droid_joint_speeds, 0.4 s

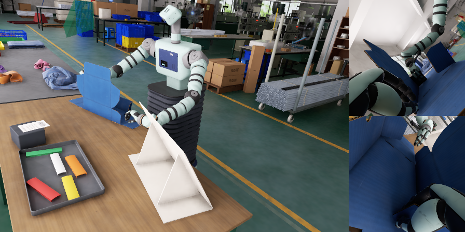R joints 51 26 -17 65 95 -95 -30, 589 -151 818, 3 0 -100, 24 97 0, 0, tips 13 32 104, 17 41 104, 4 41 104. L joints 49 41 -39 49 -62 87 51, 558 180 836, 7 -69 -72, -8 72 -69, 2, tips 13 -32 105, 18 -47 105, 4 -47 105. Torso joints 230. Base. Camera 1350 1231 1462, -68 -61 -40, -70 71 10

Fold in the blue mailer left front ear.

[-0.23, 0.09, -0.03, 0.44, 0.02, -0.04, 0.23, 1.00, 0.000, 0.000, 0.000, 0.000, 0.000, 0.000, 0.000, 0.000, 0.000, -0.01, 0.01, 0.00, 0.02, 0.00, -0.01, 0.01, 0.98, 0.000, 0.000, 0.000, 0.000, 0.000, 0.000, 0.000, 0.000, 0.000, 0.000, 0.065, 0.000, 0.000]
